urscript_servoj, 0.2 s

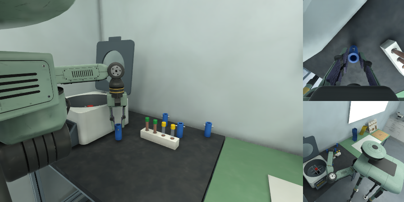R joints -73 101 76 124 73 95 91, 604 62 88, 0 0 -100, 60 -80 0, 30. Torso joints 617. Base. Camera 68 -323 385, 89 36 -27, 38 -92 2
servoj([-1.2770, 1.7683, 1.3326, 2.1638, 1.2749, 1.6560, 1.5802])
rq_move(192)
set_torso([0.617])
set_base([0.000, 0.000, 0.0000])

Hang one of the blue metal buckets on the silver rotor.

servoj([-1.2769, 1.8140, 1.2692, 2.1238, 1.2045, 1.6930, 1.5358])
rq_move(254)
